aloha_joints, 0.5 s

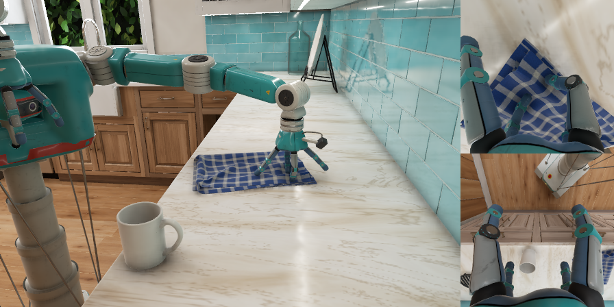R joints 106 28 -69 84 107 -97 -10, 418 1 233, 0 0 -100, 0 100 0, 126, tips 0 -73 123, 72 0 123, 0 72 123, -72 0 123. L joints 70 58 -76 28 -81 81 -50, 549 587 16, 0 0 -100, 84 -54 0, 35, tips 0 25 123, 96 0 109, 0 -23 123, -90 0 114. Torso joints 478. Camera 1141 -23 401, -77 53 -36, 58 81 -3
[1.229, 1.014, -1.326, 0.491, -1.409, 1.417, -0.868, 0.27, 0.000, 0.025, 0.123, 0.096, 0.000, 0.109, 0.000, -0.023, 0.123, -0.090, 0.000, 0.114, 1.852, 0.482, -1.212, 1.460, 1.867, -1.698, -0.174, 1.00, 0.000, -0.073, 0.123, 0.072, 0.000, 0.123, 0.000, 0.072, 0.123, -0.072, 0.000, 0.123, 0.478]

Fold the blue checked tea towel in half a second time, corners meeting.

[1.239, 1.033, -1.328, 0.519, -1.412, 1.430, -0.855, 0.00, 0.000, 0.005, 0.113, 0.091, 0.000, 0.113, 0.000, 0.006, 0.107, -0.090, 0.000, 0.113, 1.853, 0.483, -1.212, 1.462, 1.867, -1.698, -0.173, 1.00, 0.000, -0.073, 0.123, 0.072, 0.000, 0.123, 0.000, 0.072, 0.123, -0.072, 0.000, 0.123, 0.477]
